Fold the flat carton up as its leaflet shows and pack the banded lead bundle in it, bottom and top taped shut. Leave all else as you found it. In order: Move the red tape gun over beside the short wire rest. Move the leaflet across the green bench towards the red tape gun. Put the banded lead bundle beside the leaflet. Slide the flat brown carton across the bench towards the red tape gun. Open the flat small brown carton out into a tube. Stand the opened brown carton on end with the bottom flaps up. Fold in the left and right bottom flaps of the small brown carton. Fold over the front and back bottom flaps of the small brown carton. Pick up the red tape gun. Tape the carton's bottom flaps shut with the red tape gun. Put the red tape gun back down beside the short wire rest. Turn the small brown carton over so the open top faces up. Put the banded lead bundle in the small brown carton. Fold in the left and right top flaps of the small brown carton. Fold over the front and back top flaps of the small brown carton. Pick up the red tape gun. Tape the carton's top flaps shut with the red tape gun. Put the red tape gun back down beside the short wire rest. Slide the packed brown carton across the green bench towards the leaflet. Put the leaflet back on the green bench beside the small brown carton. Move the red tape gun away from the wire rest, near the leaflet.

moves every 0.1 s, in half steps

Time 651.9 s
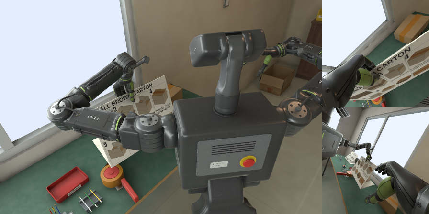C536 R600627493438575475423437503089t515495624i521599626m504599625r487599622l473598606e657602434 L459644468517598488558480421000t516459624i523447626m504446625r488446620l473443609e410615405

L573498469500506498500t502475488i497518492r500502499l500501500
L574500477500504498500
L575504490500504500500
L574506504500504500500i502519491l500501500e533484563
L573510518498504498500e541476563
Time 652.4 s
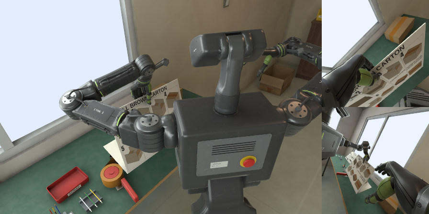C536 R600627493438575475423437503089t515495624i521599626m504599625r487599622l473598606e657602434 L479646465517598488554480418000t515458624i518446626m504447625r488447620l473444609e416613419

L568510529500504498500e546472560
L563512537e550476558
L561510543500502500500t500474488i495517493l500501500e550488558
L555514544500502500500e550500554
L551518544e549506548
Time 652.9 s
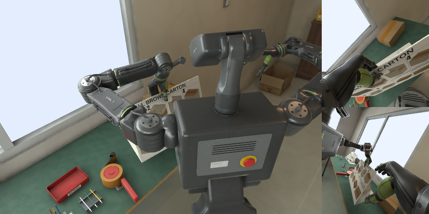C536 R600627493438575476423437503089t515495624i521599626m504599625r487599622l473598606e657601434 L496650475516598486552480417000t517460624i528449625m504447625r488445620l473444609e429609435

L549524544e545508541
L549526546e547512540
L547530546
L543532547t500472486i492516492l501502499
L535530541502502498500
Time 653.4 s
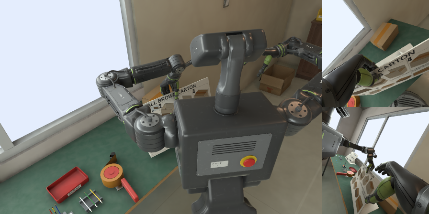C536 R600627493438575475423437503089t515495624i521599626m504599625r487599622l473598606e657602434 L508657487516598486552480417000t517460624i527449626m504447625r488445620l473444609e443612446

L528522530
L517512517t505474488i500517492r500502499l499500500
hold
hold
hold
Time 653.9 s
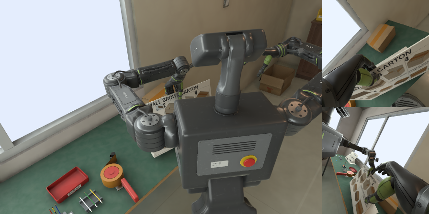C536 R600627493438575475423437503089t515495624i521599626m504599625r487599622l473598606e657602434 L514662494517598487551480416000t514460624i523448626m504447625r488446620l473445609e447614448

hold
hold
L494498498
hold
hold
